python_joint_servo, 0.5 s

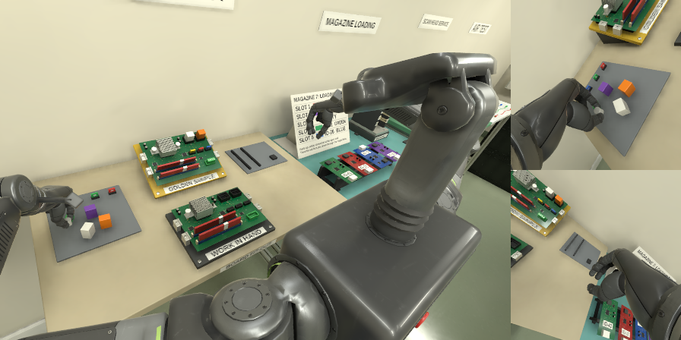R joints 123 78 -92 122 84 -83 44, 412 -329 251, 0 0 -100, 100 0 0, 15, tips 15 32 125, 24 61 126, 6 62 125, -10 41 66, -22 39 59. L joints 71 66 -68 85 92 -51 -16, 557 376 59, 5 -3 -100, -87 49 -6, 2, tips 15 -34 124, 16 -57 125, 6 -44 65, -10 -41 58, -21 -40 52. Torso joints 271. Camera -52 347 638, 58 -56 -59, -59 -79 16
right.servo_j([2.140, 1.366, -1.599, 2.135, 1.463, -1.453, 0.772])
right.gripper.move(0.015)
right.move_thumb(0.015, 0.032, 0.125)
right.move_index(0.024, 0.061, 0.126)
right.move_middle(0.006, 0.062, 0.125)
right.move_ring(-0.010, 0.041, 0.066)
right.move_little(-0.022, 0.039, 0.059)
left.servo_j([1.236, 1.153, -1.185, 1.478, 1.597, -0.898, -0.287])
left.gripper.move(0.002)
left.move_thumb(0.015, -0.034, 0.124)
left.move_index(0.016, -0.057, 0.125)
left.move_middle(0.006, -0.044, 0.065)
left.move_ring(-0.010, -0.041, 0.058)
left.move_little(-0.021, -0.040, 0.052)
torso.move(0.271)

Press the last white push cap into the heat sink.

right.servo_j([2.139, 1.366, -1.600, 2.136, 1.461, -1.451, 0.773])
right.move_thumb(0.015, 0.031, 0.125)
right.move_ring(-0.010, 0.041, 0.065)
right.move_little(-0.021, 0.039, 0.059)
left.servo_j([1.354, 1.115, -1.208, 1.863, 1.229, -1.065, 0.411])
left.gripper.move(0.000)
left.move_thumb(0.017, -0.044, 0.121)
left.move_index(0.017, -0.048, 0.122)
left.move_middle(0.006, -0.045, 0.063)
left.move_ring(-0.011, -0.042, 0.057)
left.move_little(-0.022, -0.042, 0.051)
